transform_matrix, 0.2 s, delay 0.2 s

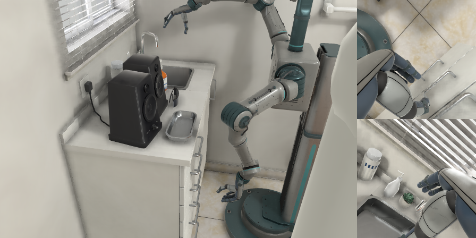R 631 -154 728, 20 8 -98, 98 4 20, 93, tips 15 -10 122, 21 103 119, 4 105 123, -13 105 119, -28 102 98. L 300 322 75, 87 -5 -50, 49 -8 87, 39, tips 15 -22 121, 21 -75 123, 4 -78 123, -12 -80 120, -27 -80 107. Camera 290 1390 1161, 17 -83 -53, -98 -21 0
right matrix: -0.054 0.979 0.199 0.631 0.996 0.039 0.080 -0.154 0.071 0.202 -0.977 0.728; gripper: 0.093; thumb: 0.015 -0.010 0.122; index: 0.021 0.103 0.119; middle: 0.004 0.105 0.123; ring: -0.013 0.105 0.119; little: -0.028 0.102 0.098
left matrix: 0.080 0.495 0.865 0.300 0.996 -0.076 -0.049 0.322 0.041 0.866 -0.499 0.075; gripper: 0.039; thumb: 0.015 -0.022 0.121; index: 0.021 -0.075 0.123; middle: 0.004 -0.078 0.123; ring: -0.012 -0.080 0.120; little: -0.027 -0.080 0.107

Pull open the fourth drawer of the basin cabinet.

right matrix: -0.054 0.979 0.198 0.632 0.996 0.039 0.080 -0.154 0.071 0.202 -0.977 0.728
left matrix: -0.004 0.494 0.869 0.314 1.000 0.001 0.004 0.315 0.001 0.869 -0.494 0.058; gripper: 0.045; thumb: 0.015 -0.017 0.122; index: 0.021 -0.077 0.123; middle: 0.003 -0.078 0.123; ring: -0.012 -0.078 0.120; little: -0.027 -0.080 0.108
